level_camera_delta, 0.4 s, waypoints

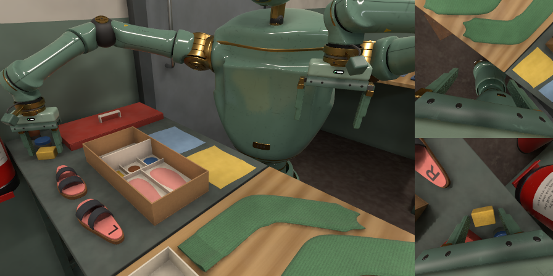R -470 387 650, 0 100 0, -98 0 -22, 64. L 262 231 525, 0 100 0, -93 0 36, 110. Base. Camera 414, 0 47 88, 100 0 0

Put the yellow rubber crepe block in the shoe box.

R500500500500500500474 L500500500
